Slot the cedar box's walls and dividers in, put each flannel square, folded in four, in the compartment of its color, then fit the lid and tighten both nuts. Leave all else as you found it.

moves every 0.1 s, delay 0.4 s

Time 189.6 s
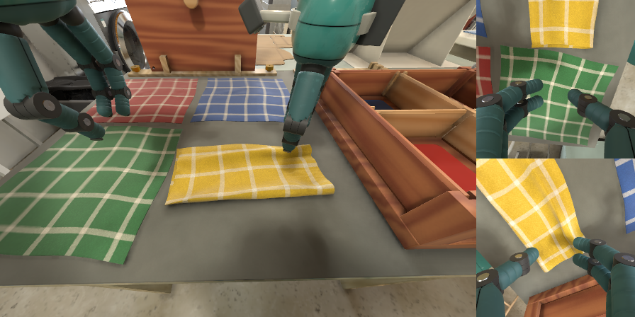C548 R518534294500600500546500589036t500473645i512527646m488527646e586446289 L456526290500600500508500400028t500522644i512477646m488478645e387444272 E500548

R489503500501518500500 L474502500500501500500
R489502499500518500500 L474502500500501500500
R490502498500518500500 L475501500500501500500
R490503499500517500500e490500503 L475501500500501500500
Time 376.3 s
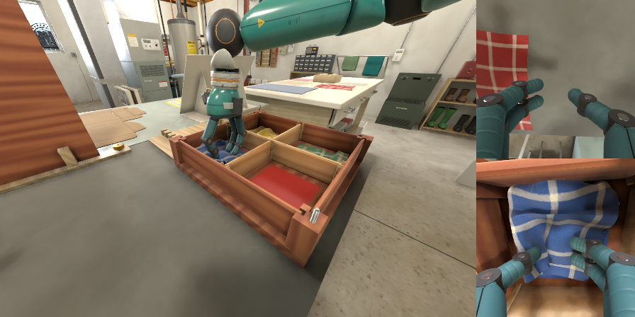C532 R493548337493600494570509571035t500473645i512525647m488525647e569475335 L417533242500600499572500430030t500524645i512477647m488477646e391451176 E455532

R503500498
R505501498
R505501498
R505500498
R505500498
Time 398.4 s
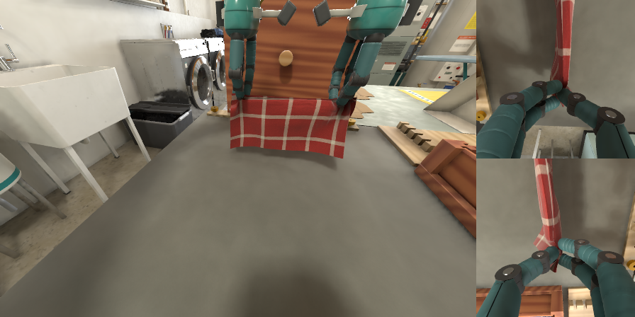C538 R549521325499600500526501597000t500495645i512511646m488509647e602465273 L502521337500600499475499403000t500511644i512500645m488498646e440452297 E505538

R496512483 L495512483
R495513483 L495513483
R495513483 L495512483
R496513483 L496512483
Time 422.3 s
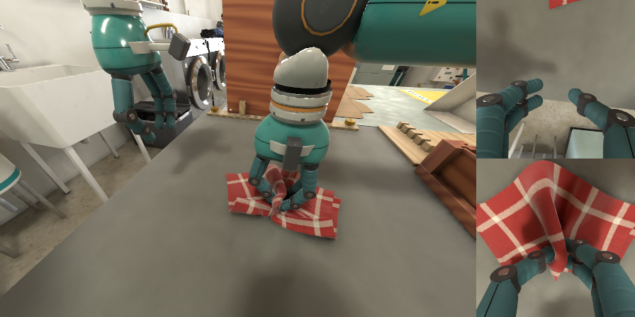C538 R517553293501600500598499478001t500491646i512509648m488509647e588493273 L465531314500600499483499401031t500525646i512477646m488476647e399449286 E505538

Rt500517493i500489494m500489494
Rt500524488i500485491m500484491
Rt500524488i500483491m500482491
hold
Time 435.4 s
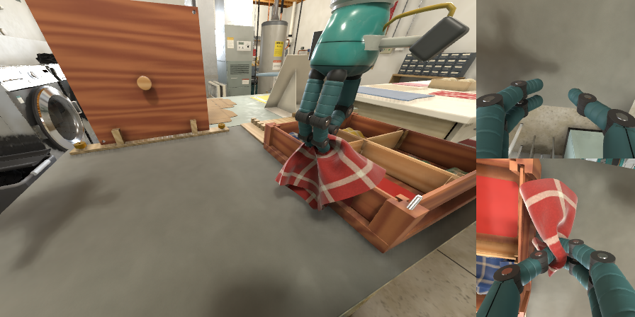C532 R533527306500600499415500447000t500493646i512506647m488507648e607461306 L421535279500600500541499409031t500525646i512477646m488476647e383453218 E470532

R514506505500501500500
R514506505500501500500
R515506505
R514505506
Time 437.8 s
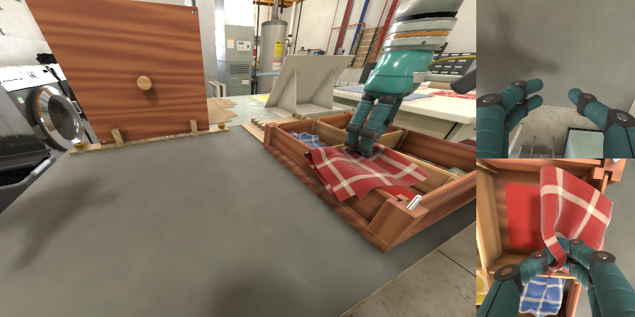C532 R558534315500600499413500451000t500493646i512506647m488507648e622448288 L421535279500600500541499409031t500525646i512477646m488476647e383453219 E470532

R506501501500496500500
R506501501500496500500
R505501502500496500500
R505501502500497499500
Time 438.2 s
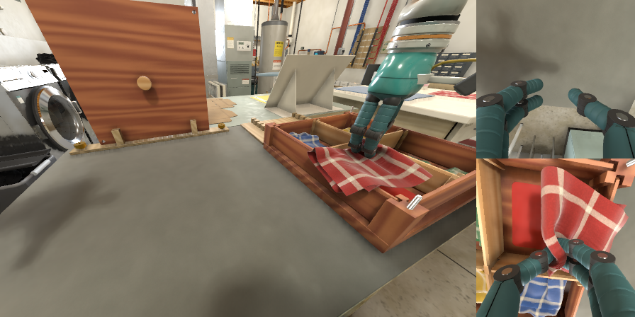C532 R561535316500600499416500446000t500493646i512506647m488507648e623447287 L421535279500600500541499409031t500525646i512477646m488476647e383453219 E470532

R505502502500497499500
R506502502501496500500
R506502502501496500500
R505502501500497500500
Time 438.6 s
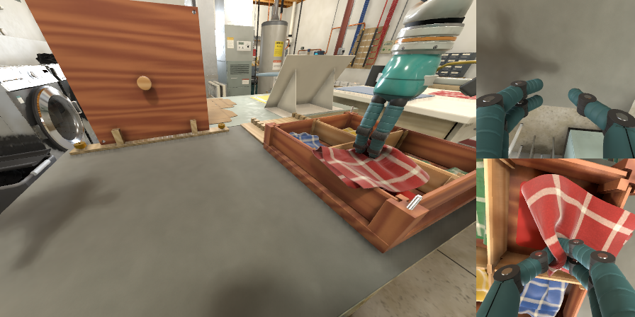C532 R563536316500600499419500441000t500493646i512506647m488507648e624446285 L421535279500600500541499409031t500525646i512477646m488476647e383453219 E470532

R504503502500497500500
R505503502500497500500
R505503501500498500500
R505502501500498500500
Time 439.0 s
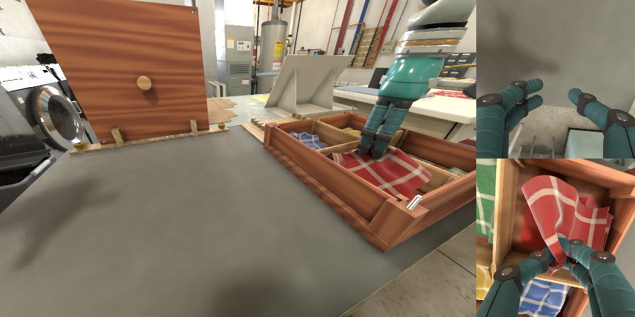C532 R566537317501600500423500437000t500493646i512506647m488507648e624445284 L421535279500600500541500409031t500525646i512477646m488476647e383453218 E470532

R504503502500498500500
R504504502500498500500
R504504501500498500500
R504504501500498500500
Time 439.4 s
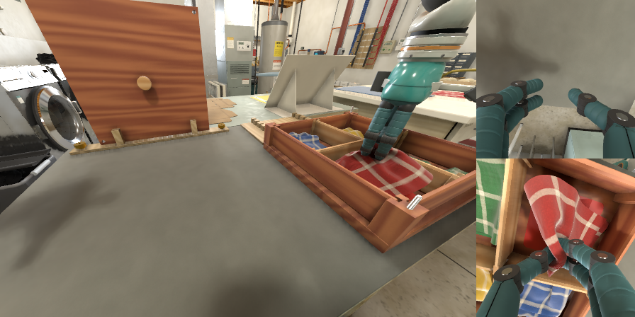C532 R568538318501600500425500434000t500493646i512506647m488507648e624444283 L421535279500600500541499409031t500525646i512477646m488476647e383453218 E470532

R503504501500498500500
R503504501
R503504501500499500500
R504504501500499500500
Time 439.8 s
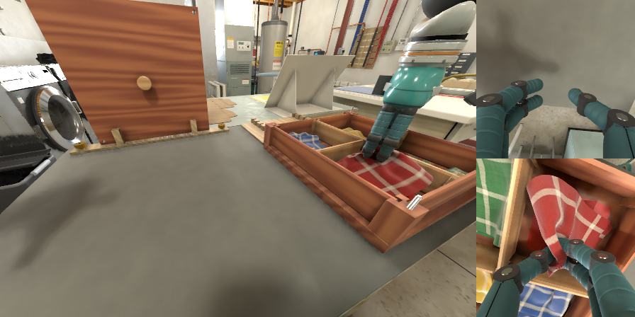C532 R570540318501600500427500431000t500493646i512506647m488507648e624444283 L421535279500600500541499409031t500525646i512477646m488476647e383453218 E470532

R504505501500499500500
R503505501500499500500
R502505501
R501505501
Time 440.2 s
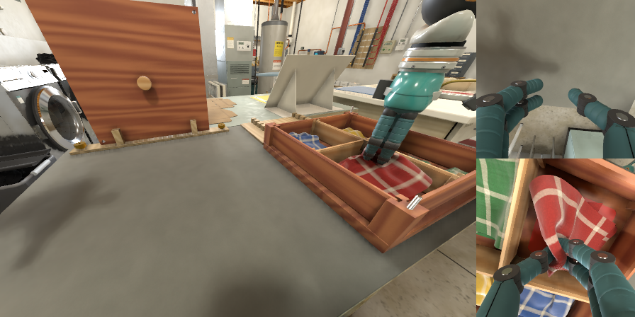C532 R571541319501600500429500430000t500493646i512506647m488507648e624444283 L421535279500600500541499409031t500525646i512477646m488476647e383453218 E470532

R501505500
R501505500
R501505500
R501503500
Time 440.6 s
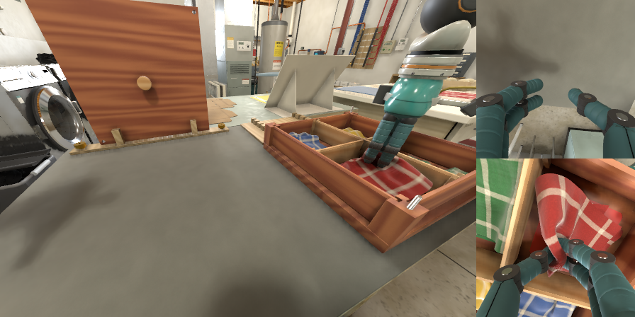C532 R572544319500600500429500429000t500493646i512506647m488507648e624445284 L421535279500600500541499409031t500525646i512477646m488476647e383453219 E470532

hold
hold
R499504500500502500500
R498507500500503500500
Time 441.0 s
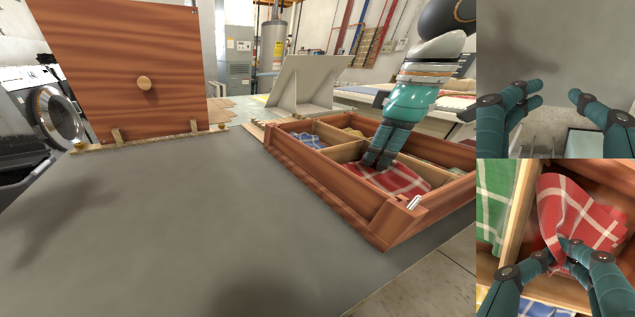C532 R573546319500600500429500429000t500493646i512506647m488507648e624446284 L421535279500600500541499409031t500525646i512477646m488476647e383453219 E470532

R499505500500502500500
hold
R500500499
hold
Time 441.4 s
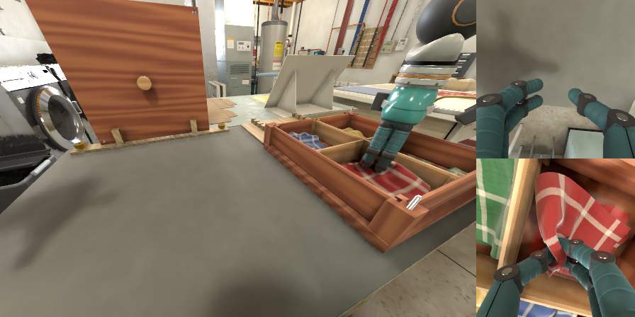C532 R572547319500600500428500431000t500493646i512506647m488507648e624447285 L421535279500600500541499409031t500525646i512477646m488476647e383453219 E470532

R500500500
Rt500519489i500485492m500485492
Rt500507495i500496496m500496496
Rt500492499i500509499m500509499
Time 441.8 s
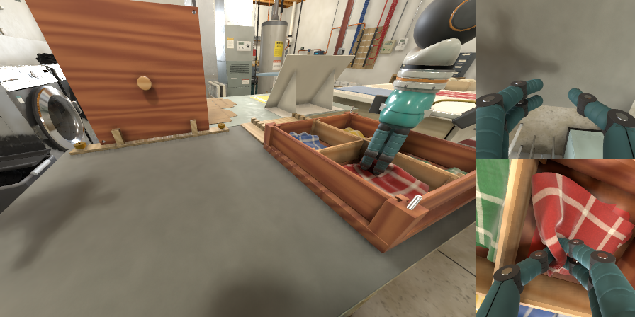C532 R572548319500600500427500432000t500493646i512506647m488507648e624447285 L421535279500600500541499409031t500525646i512477646m488476647e383453219 E470532

Rt500485500i500514500m500514500
Rt500483500i500515500m500515500
Rt500490500i500509500m500509500
Rt500497500i500503500m500503500
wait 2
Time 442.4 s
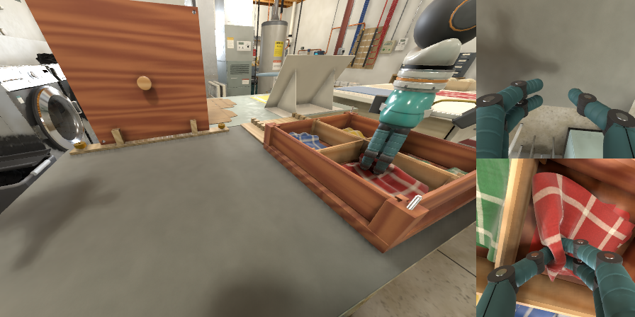C532 R572547319500600500427500432016t500483645i512516646m488516647e624447285 L421535279500600500541499409031t500525646i512477646m488476647e383453219 E470532

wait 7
R501496500500502500500
R502491500500504500500
R502486500500505500500
R502483499500505500500
R501481499500506500500
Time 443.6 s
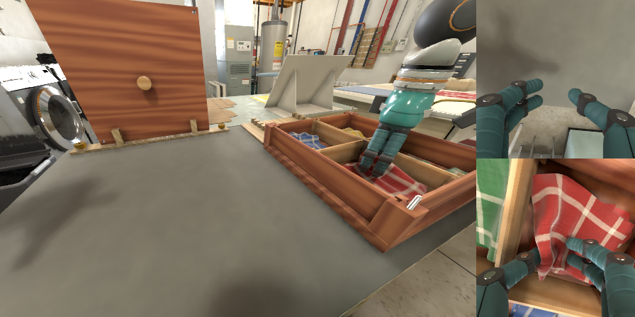C532 R572547319500600500427500432027t500477645i512521646m488521647e624447285 L421535279500600500541499409031t500525646i512477646m488476647e383453219 E470532

R500481500500506500500
R499481500500505500500
R498481499500505500500
R498481499499505500500
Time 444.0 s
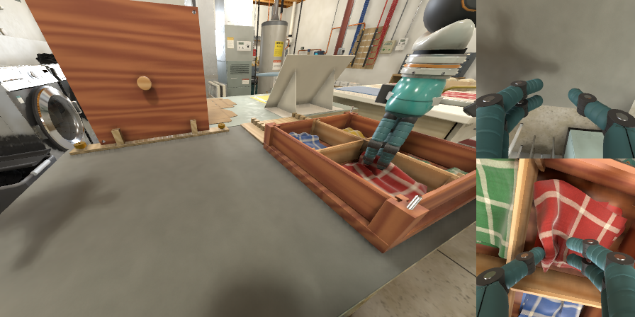C532 R573541319500600500422500438027t500477645i512521646m488521647e625442281 L421535279500600500541499409031t500525646i512477646m488476647e383453219 E470532

R497482500499504500500
R498487500500503500500
R499491499500503500500
hold
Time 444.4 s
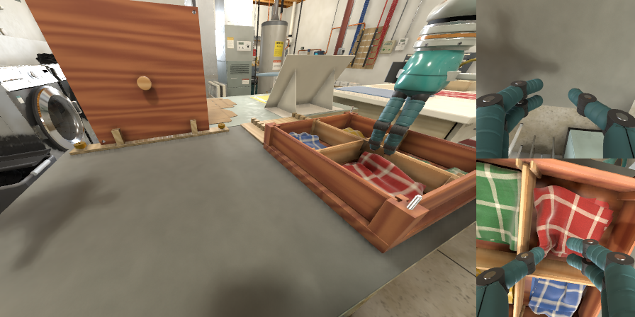C532 R573532318501600500417500444027t500477645i512521646m488521647e625438278 L421535279500600500541499409031t500525646i512477646m488476647e383453219 E470532

hold
hold
hold
R499501500500496499500t500497500i500503500m500503500
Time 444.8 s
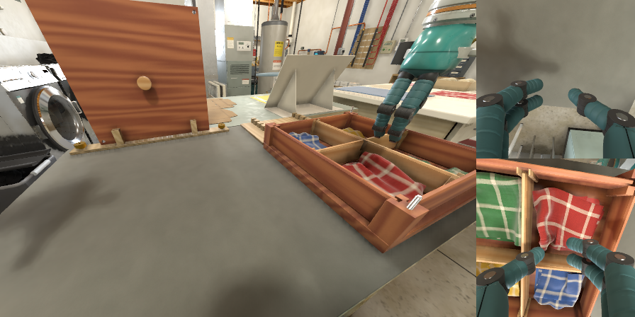C532 R572527318500600499414500449027t500477645i512521646m488521647e625436277 L421535279500600500541499409031t500525646i512477646m488476647e383453219 E470532

R499502500500491499500
R499503500500487499500
R499504499499485498500
R499505499499484498500
R499505500500483498500
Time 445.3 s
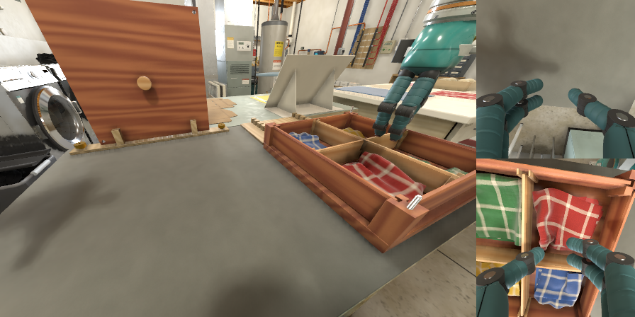C532 R572527318501600499417501445030t500476645i512523646m488523647e625437277 L421535279500600500541499409031t500525646i512477646m488476647e383453219 E470532

R498504499500483498500
R498504499499483498500
R499505499499483498500
R499505500500483498500
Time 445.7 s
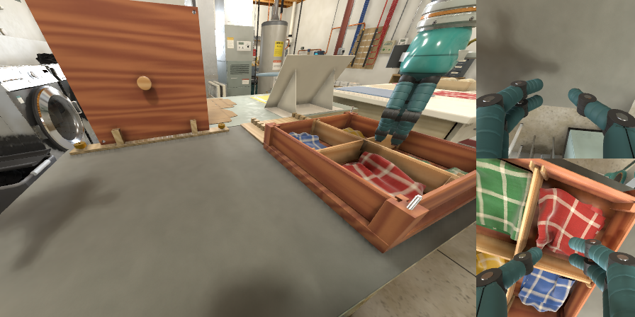C532 R571529318504600499431502427033t500475645i512524646m488524647e625439280 L421535279500600500541499409031t500525646i512477646m488476647e383453219 E470532

R498504500500483498500
R498504499499483498500
R499505499499483498500
R499505499500483499500
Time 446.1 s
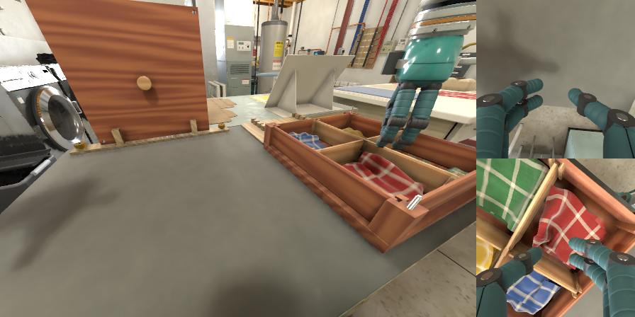C532 R571531318507600500453503412033t500475645i512524646m488524647e624442282 L421535279500600500541499409031t500525646i512477646m488476647e383453219 E470532

R499504498500483499500
R499504498499484498500
R499505499499483498500
R499505499500483498500
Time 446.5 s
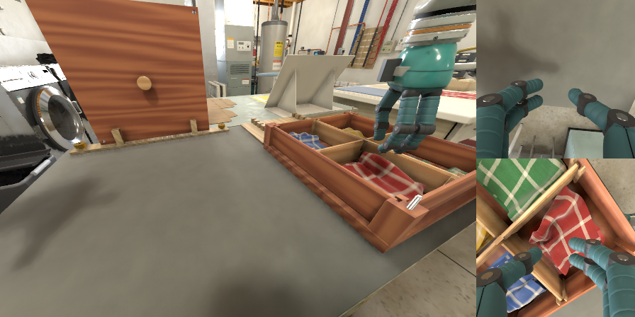C532 R570533318510600501478503403033t500475645i512524646m488524647e624444284 L421535279500600500541499409031t500525646i512477646m488476647e383453219 E470532

R499505499500483498500
R499505499499484498500
R500509499500486498500
R501515500500487497500
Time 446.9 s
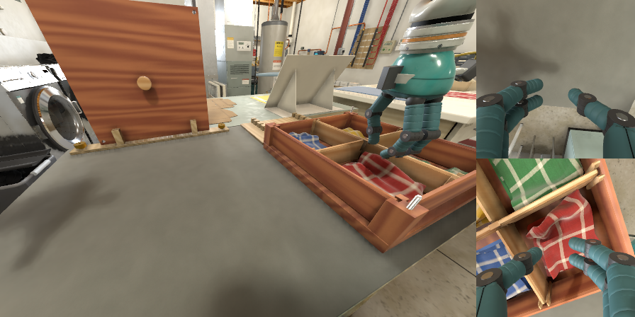C532 R569535317512599503504502400033t500475645i512524646m488524647e624445285 L421535279500600500541499409031t500525646i512477646m488476647e383453219 E470532

R502517501500491497500
R502515501500494498500
R501511501500496499500e497504505
R501509501500498499500
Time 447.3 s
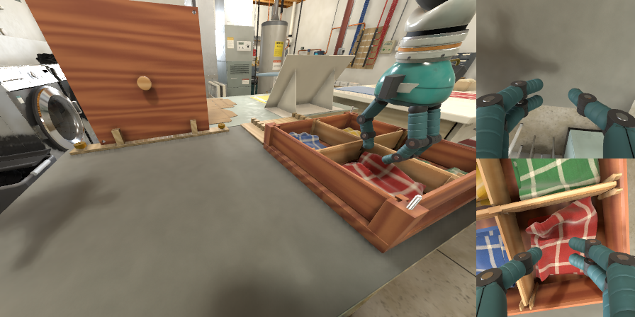C532 R569539317514599506527502404033t500475645i512524646m488524647e623449287 L421535279500600500541500409031t500525646i512477646m488476647e383453219 E470532

hold
R501501500
hold
hold
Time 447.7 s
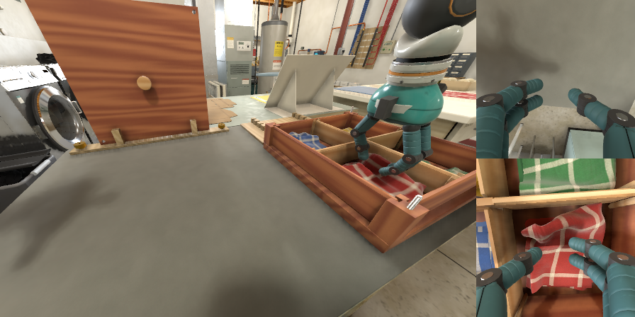C532 R570545317516598506535500406033t500475645i512524646m488524647e622452290 L421535279500600499541499409031t500525646i512477646m488476647e383453219 E470532

hold
R501501501
R503502501
R504502502
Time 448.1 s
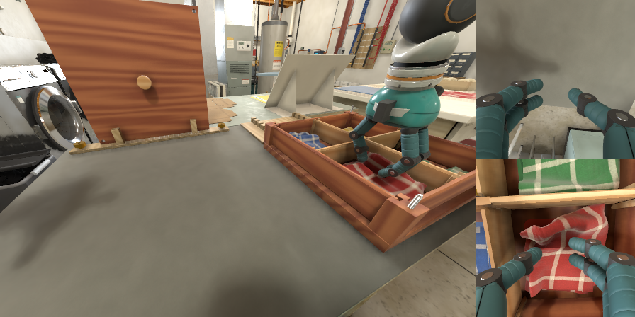C532 R570545317517598506535500406033t500475645i512524646m488524647e622451290 L421534279500600500541500409031t500525646i512477646m488476647e383453219 E470532

R505502502
R505502502
R505502503500499500500
R505502503
R505503502
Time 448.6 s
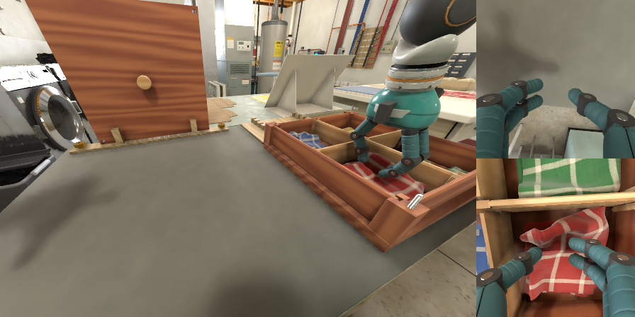C532 R572546318517598506535500406033t500475645i512524646m488524647e622451289 L421534279500600500541499409031t500525646i512477646m488476647e383453219 E470532

R504502502
R504502502
R505502502
R506503502
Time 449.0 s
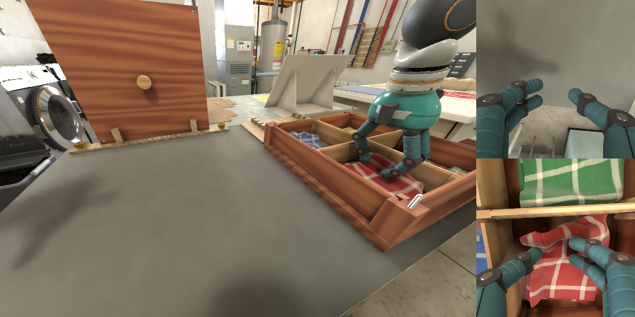C532 R574547319517598507536500407033t500475645i512524646m488524647e623450289 L421535279500600500541499409031t500525646i512477646m488476647e383453219 E470532

R505503501
R504502501
R503501501
hold
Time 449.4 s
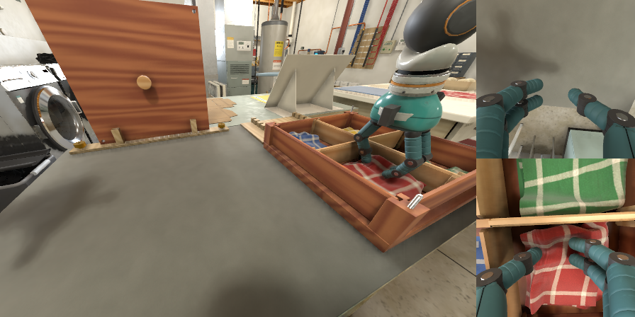C532 R576548320517598507536500407033t500475645i512524646m488524647e623450288 L421535279500600500541499409031t500525646i512477646m488476647e383453219 E470532

hold
hold
R500494500
R499488500
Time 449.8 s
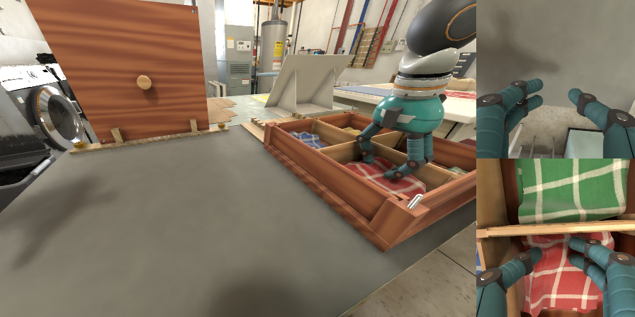C532 R578548320517598506536500407033t500475645i512524646m488524647e623450287 L421534279500600500541499409031t500525646i512477646m488476647e383453219 E470532

R497481499
R495477498499500502500
R493476498499500503500
R490477497498500504500
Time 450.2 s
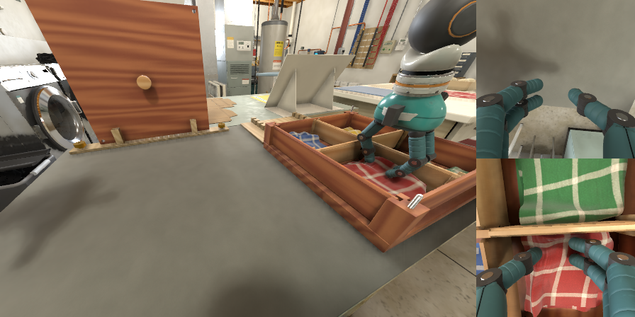C532 R578546320517598507536500407033t500475645i512524646m488524647e624448286 L421534279500600500541499409031t500525646i512477646m488476647e383453219 E470532

R489477496498500505500
R489477496498500505500
R490477496498500505500
R489477497498500505500
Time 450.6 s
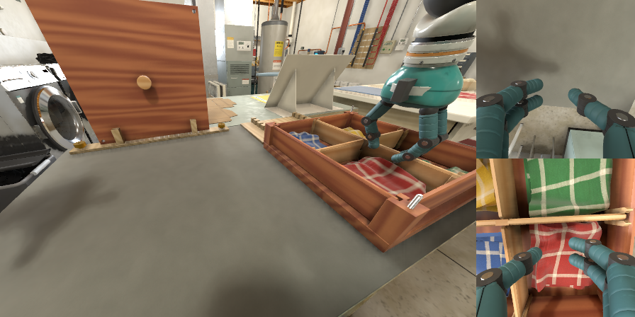C532 R574536319513599505536500407033t500475645i512524646m488524647e624443283 L421534279500600500541500409031t500525646i512477646m488476647e383453219 E470532

R490480496498500504500
R492483496498500503500
R494487497498500503500
R495491498
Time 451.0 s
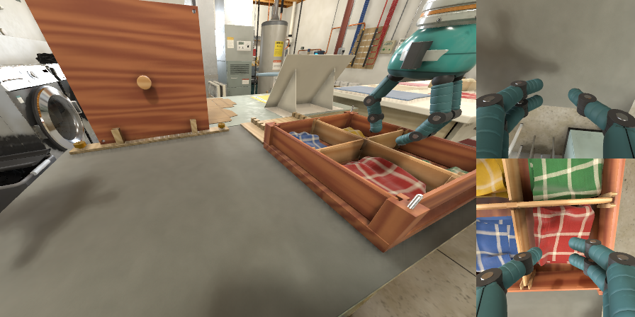C532 R569525317505600503536501407033t500475645i512524646m488524647e625438279 L421534279500600500541500409031t500525646i512477646m488476647e383453219 E470532

R497495499
R499499499500500501500
hold
hold
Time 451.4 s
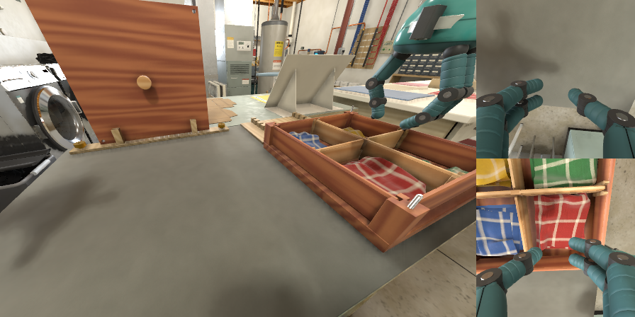C532 R566519316501600501536500407033t500475645i512524646m488524647e625436277 L421535279500600500541499409031t500525646i512477646m488476647e383453219 E470532

hold
R498501501
R493502502500501503500
R486503503499501506500
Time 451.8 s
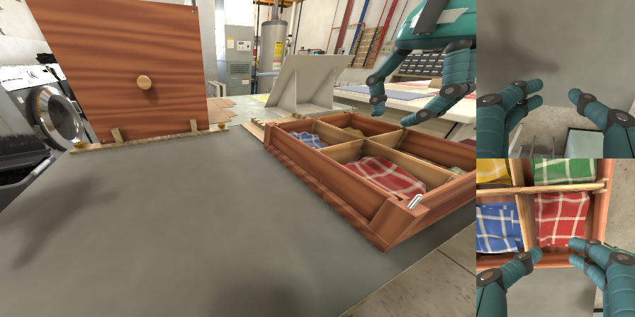C532 R566519316500600501536501407033t500475645i512524646m488524647e625436276 L421534279500600500541499409031t500525646i512477646m488476647e383453219 E470532

R478504504499501509500
R470504506499501512500
R463504507499502514500
R456504508499503517500
R450502509498504520500
